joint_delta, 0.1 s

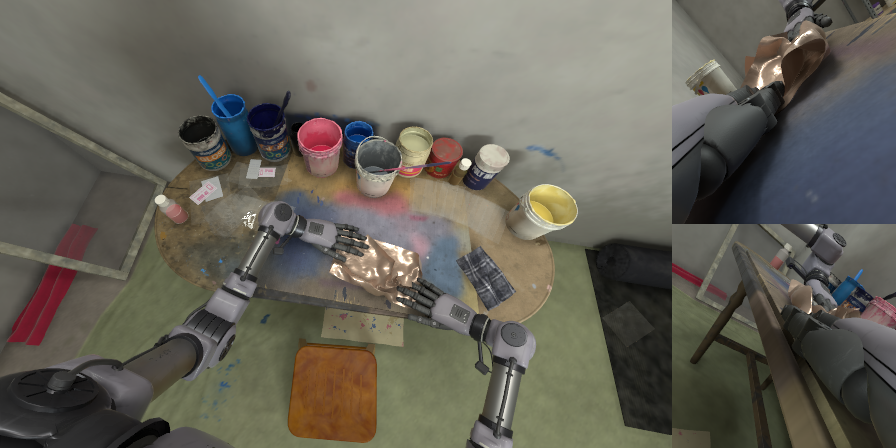R joints 2 12 95 71 -86 -81, 404 -155 457, 5 39 -92, 11 92 39, 30, tips 56 104 74, 30 143 97, 5 153 102, -20 145 97, -44 122 85. L joints 9 9 86 67 -82 -79, 467 146 455, 9 -37 -92, -22 90 -38, 31, tips 55 -104 74, 30 -144 95, 5 -155 100, -20 -146 96, -44 -122 85. Torso joints 157. Base. Camera 216 25 1248, 39 18 -91, 42 -91 0

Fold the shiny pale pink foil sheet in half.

R498492503473495506485t500500500i500497503m500489510r500500500l500500500 L488512511502519514499t500500500i500501501m500502502r500501502l500501501 B500500500
